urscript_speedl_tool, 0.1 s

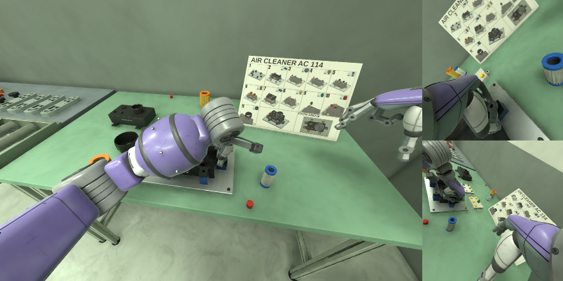R 350 215 252, 0 100 -1, -43 1 90, 96, tips 15 -12 123, 23 106 124, 6 106 125, -10 41 66. L 36 367 327, -17 98 -5, -32 -10 -94, 8, tips 18 -30 107, 18 -63 108, 6 -45 62, -10 -42 56. Base. Head 0 41. Camera 1267, 0 66 75, 100 0 0

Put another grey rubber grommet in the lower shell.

speedl(in_tool([0.000, 0.000, 0.000, 0.00, 0.00, 0.00]), a=5) # right
rq_move(0) # right
set_thumb([0.000, 0.000, 0.000]) # right
set_index([0.000, 0.000, 0.000]) # right
set_middle([0.000, 0.000, 0.000]) # right
set_ring([0.000, 0.000, 0.000]) # right
speedl(in_tool([-0.007, 0.003, 0.012, 0.00, 0.00, 0.00]), a=5) # left
rq_move(255) # left
set_thumb([0.000, 0.000, 0.000]) # left
set_index([0.000, 0.000, 0.000]) # left
set_middle([0.000, 0.000, 0.000]) # left
set_ring([0.000, 0.000, 0.000]) # left
set_base([0.000, 0.000, 0.00])
set_head([0.00, 0.00])
